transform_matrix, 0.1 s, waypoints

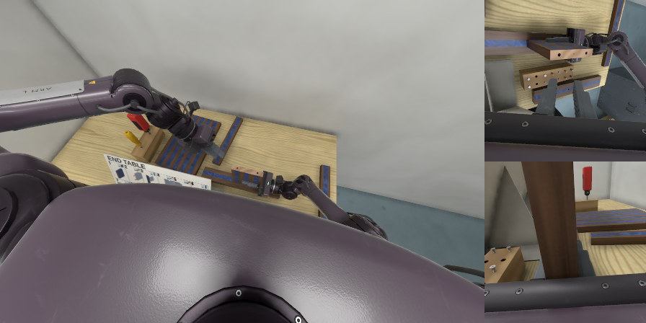R 357 67 77, 0 100 0, 100 0 0, 22. L 343 163 306, 1 -56 -83, -1 -83 56, 22. Base. Camera 113 17 791, 42 11 -90, 25 -97 0
right matrix: 0.000 1.000 0.004 0.357 0.002 -0.004 1.000 0.067 1.000 0.000 -0.002 0.077; gripper: 0.022
left matrix: 1.000 -0.007 0.010 0.343 0.000 -0.828 -0.560 0.163 0.012 0.560 -0.828 0.306; gripper: 0.022
base: 0.000 0.000 0.000

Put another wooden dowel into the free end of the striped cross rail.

right matrix: 0.000 1.000 0.005 0.357 -0.001 -0.005 1.000 0.067 1.000 0.000 0.001 0.077; gripper: 0.000
left matrix: 1.000 -0.008 0.012 0.324 -0.002 -0.892 -0.452 0.117 0.014 0.452 -0.892 0.280; gripper: 0.020
